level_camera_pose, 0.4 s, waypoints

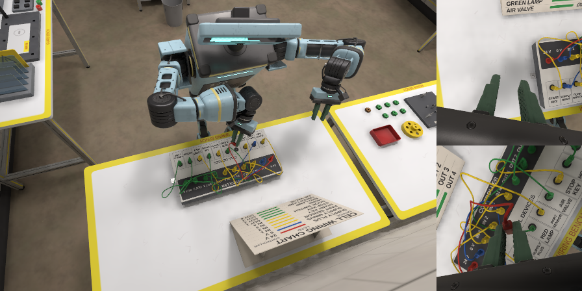R 130 842 460, -14 92 -37, -84 9 53, 12. L 475 774 556, -2 90 -43, -100 0 3, 28. Base. Camera 1056, 6 88 46, 100 -7 0
R532710365486592463416509553012 L619693389498590457400500503028 B500500500

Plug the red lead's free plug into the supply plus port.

R536718375496578438401506513000
